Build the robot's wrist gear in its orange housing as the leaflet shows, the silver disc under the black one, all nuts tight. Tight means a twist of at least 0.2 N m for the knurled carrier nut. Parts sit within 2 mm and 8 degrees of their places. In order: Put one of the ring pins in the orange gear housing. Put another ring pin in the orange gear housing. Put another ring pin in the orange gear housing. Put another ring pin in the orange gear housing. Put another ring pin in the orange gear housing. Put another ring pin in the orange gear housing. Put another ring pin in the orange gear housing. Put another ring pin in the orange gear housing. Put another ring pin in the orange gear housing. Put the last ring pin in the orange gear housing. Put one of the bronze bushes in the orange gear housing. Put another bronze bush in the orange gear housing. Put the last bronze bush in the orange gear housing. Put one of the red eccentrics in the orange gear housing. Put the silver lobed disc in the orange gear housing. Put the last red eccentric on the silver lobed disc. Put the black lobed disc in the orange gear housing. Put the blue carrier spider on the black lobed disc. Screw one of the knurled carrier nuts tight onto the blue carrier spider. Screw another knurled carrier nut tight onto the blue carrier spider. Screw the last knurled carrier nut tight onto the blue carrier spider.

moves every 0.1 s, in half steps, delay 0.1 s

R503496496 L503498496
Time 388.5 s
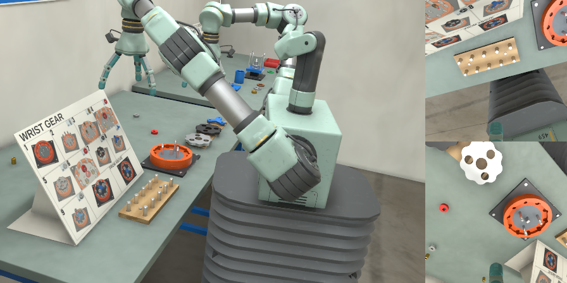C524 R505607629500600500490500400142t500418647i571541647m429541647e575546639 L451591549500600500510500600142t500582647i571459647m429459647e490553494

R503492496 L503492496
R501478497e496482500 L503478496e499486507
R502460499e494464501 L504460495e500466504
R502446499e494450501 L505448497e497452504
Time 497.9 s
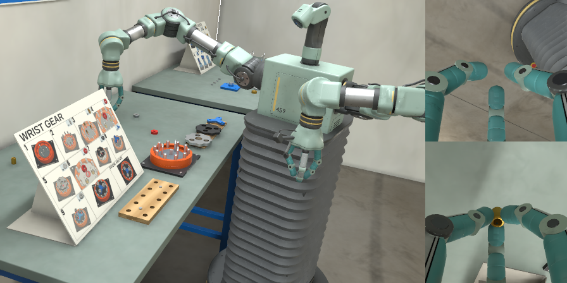C524 R421642632499600500591501458008t500489646i512507646m490506646e467564682 L576636521500600500426500567021t500518646i516491647m484491647e644570504

R619498443
R619498443t501510495m514493492
R619498443499498498500
R618498444
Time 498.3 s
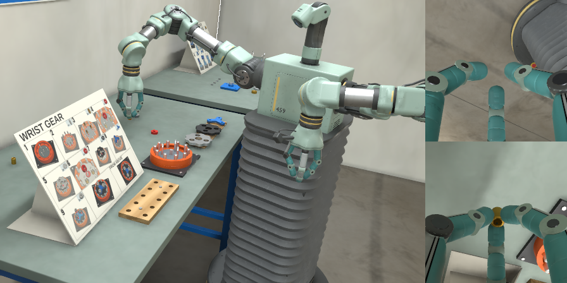C524 R441642622499600501591501458008t500489646i512507646m490506646e469562684 L575636521500600500426500567021t500518646i516491647m484491647e644570504

R618498444
R618498444
R618500444
R615500443497498499500
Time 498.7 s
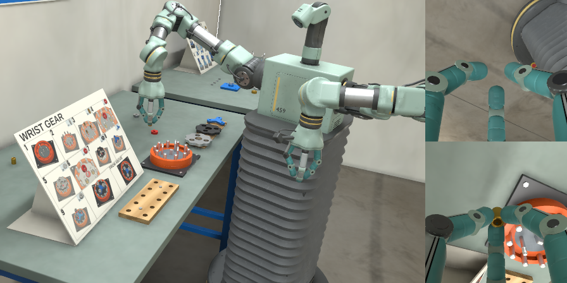C524 R461642612500600501591501459008t500489646i512507646m490506646e469558679 L575636521500600500426500567021t500518646i516491647m484491647e644570504

R608504447t501510495i483493491
R597508453
R576514465
R553520475
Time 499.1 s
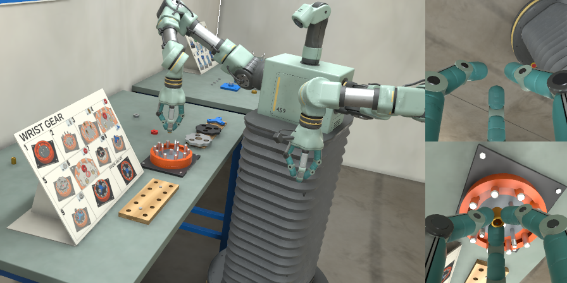C524 R479643604499600500591501459008t500489646i511507646m490506647e468553667 L575636521500600500426500567021t500518646i516491647m484491647e643570504

R529516486
hold
hold
hold
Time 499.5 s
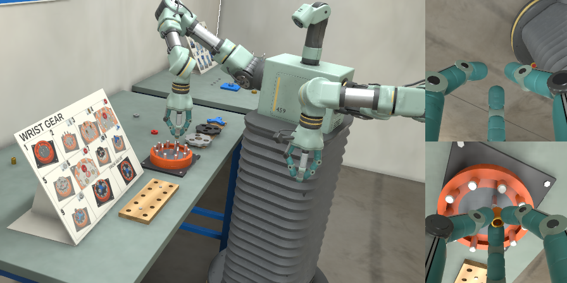C524 R484646601500600500591500459008t500489646i511507646m490506647e467552660 L575636521500600500426500567021t500518646i516491647m484491647e644570504

hold
hold
R499498503
hold
R499498503t501509495i484492490m515494491
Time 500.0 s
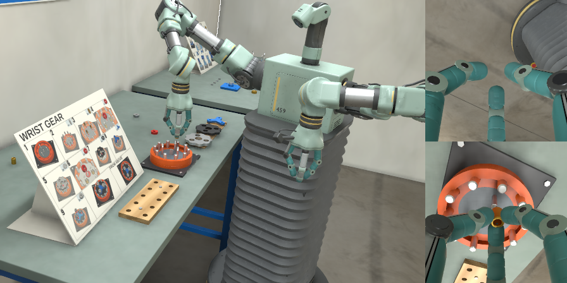C524 R484646601500600499591500459008t500489646i511507646m490506647e467552661 L575636521500600500426500567021t500518646i516491647m484491647e644570504

hold
hold
hold
R502498499
R500500496
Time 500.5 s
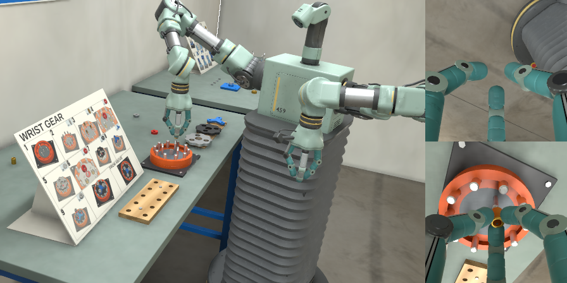C524 R483646601500600499591500459008t500489646i511507646m490506646e467553661 L575636521500600500426500567021t500518646i516491647m484491647e644570504

R501502493
R499506494
R501508497
R502510499
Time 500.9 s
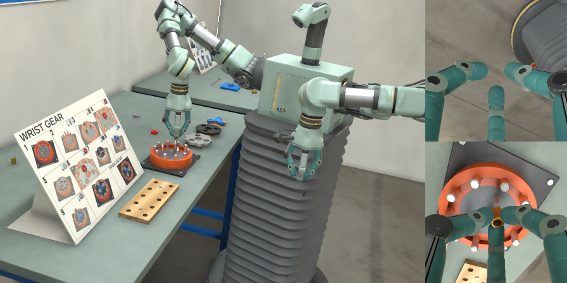C524 R483647600500600499591500459008t500489646i511507646m490506646e467553659 L575636521500600500426500567021t500518646i516491647m484491647e644570504

R503510501
R503510501
R501510502
R501510502
